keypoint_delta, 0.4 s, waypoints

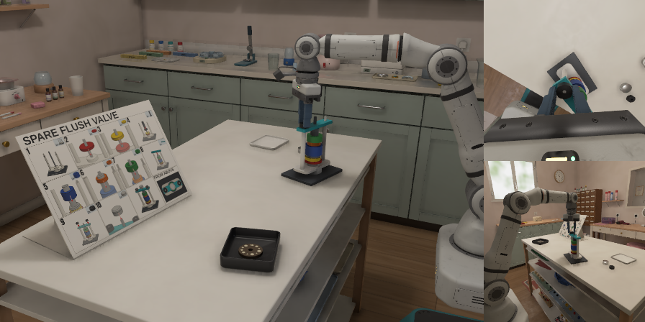R 190 409 1413, -1 100 -1, -26 0 97, 29. Base. Camera 597, 0 35 93, 100 0 0

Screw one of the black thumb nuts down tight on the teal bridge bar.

R500500500504500485496501515 B500500500
